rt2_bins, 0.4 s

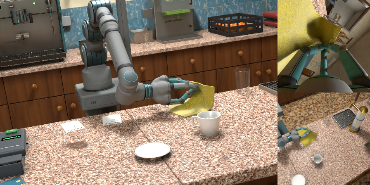R 582 315 81, -3 99 -12, 0 11 99, 2, tips 0 -6 177, 9 5 179, -13 8 180. Camera 2133 -263 561, -94 21 -28, 25 96 -10

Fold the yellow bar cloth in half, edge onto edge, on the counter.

0 127 127 129 132 127 117 255 128 128 128 128 128 128 128 128 128
